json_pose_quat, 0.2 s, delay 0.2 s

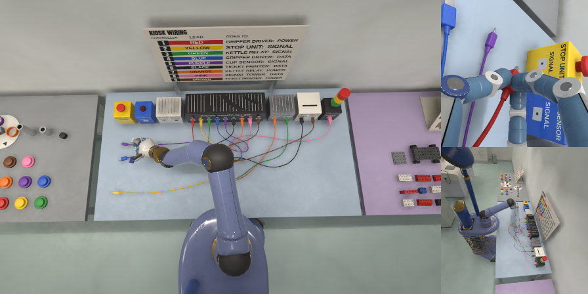R 532 424 95, 44 72 -54, 88 -22 42, 3, tips 0 -11 145, 4 2 141, -9 10 145. Base. Camera 189 38 1264, 26 0 -97, -3 -100 0
{"arm": {"position": [0.532, 0.424, 0.095], "rotation": [0.118, -0.627, -0.614, -0.465], "gripper": 0.003, "thumb": [0.000, -0.011, 0.145], "index": [0.004, 0.002, 0.141], "middle": [-0.009, 0.010, 0.145]}, "base": [0.000, 0.000, 0.000]}

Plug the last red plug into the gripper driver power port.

{"arm": {"position": [0.553, 0.379, 0.099], "rotation": [0.019, -0.731, -0.465, -0.498], "thumb": [0.000, 0.005, 0.136], "index": [-0.009, -0.005, 0.131], "middle": [0.012, -0.007, 0.129]}}
